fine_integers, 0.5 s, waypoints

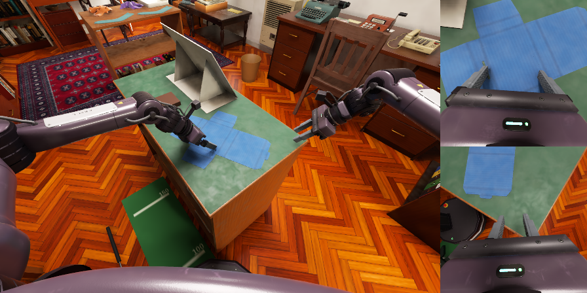R 607 -247 64, 12 56 -82, 98 -21 0, 40. L 604 105 17, 40 -42 -81, -73 -69 0, 110. Base. Camera 137 -2 548, 62 6 -78, 9 -100 -1
60742,-24705,6377,-20830,-16899,-6611,4033,60370,10502,1708,25511,-11024,8213,10986,0,0,0

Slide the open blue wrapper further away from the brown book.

60807,-24712,6357,-20831,-16897,-6609,4033,57986,7469,956,27504,-7513,8730,11000,-4,-13,-3
